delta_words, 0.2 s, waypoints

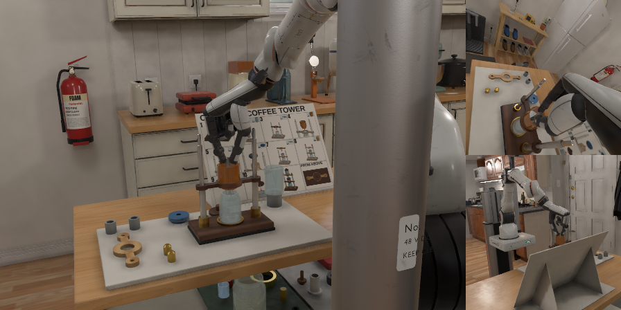R -25 261 1008, -3 100 1, -92 -3 39, 1, tips 22 48 176, 23 76 178, 9 64 89, -14 61 79, -31 60 72. Camera 466, -1 25 97, 100 4 0

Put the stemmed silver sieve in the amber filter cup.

R right 1 up 2 tipaway 0 open 2t500499500i500502500m500499501r500500500l501499501
